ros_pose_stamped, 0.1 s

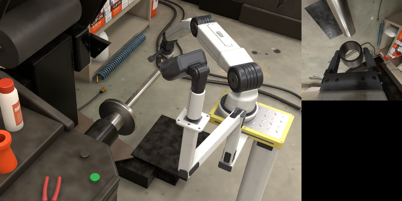R 600 -426 775, 24 -22 -94, 94 -17 28, 58. Camera -111 1168 2028, 33 -68 -65, -88 -47 5
pose: {position: {x: 0.5997, y: -0.4262, z: 0.7755}, orientation: {x: 0.764, y: 0.623, z: 0.023, w: 0.165}}
gripper: {position: 0.0582}

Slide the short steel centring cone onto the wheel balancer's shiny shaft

pose: {position: {x: 0.6032, y: -0.4557, z: 0.7486}, orientation: {x: 0.765, y: 0.609, z: -0.009, w: 0.210}}
gripper: {position: 0.0482}
